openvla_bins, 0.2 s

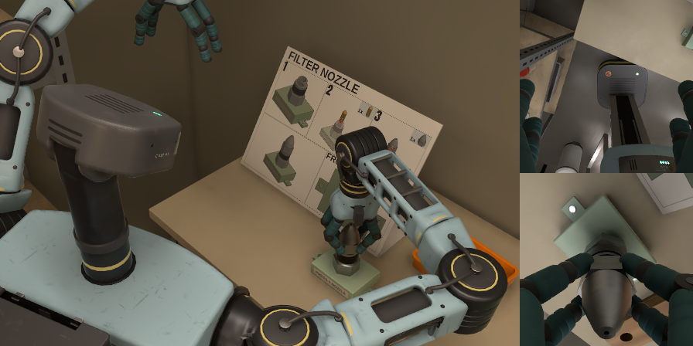R 169 130 1235, -1 77 64, 100 -3 5, 19, tips 19 -17 130, 19 18 130, -19 18 130, -19 -17 130. L -141 -226 1118, 0 77 64, 90 28 -33, 112, tips 19 66 131, 19 -66 131, -19 -66 131, -19 66 131. Base. Camera 992, 0 -77 -64

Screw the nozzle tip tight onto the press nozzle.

128 128 128 127 186 176 9 128 128 128 128 128 128 128 128 128 128 128 128 128 128 128 128 128 128 255 128 128 128 128 128 128 128 128 128 128 128 128 128 128 128
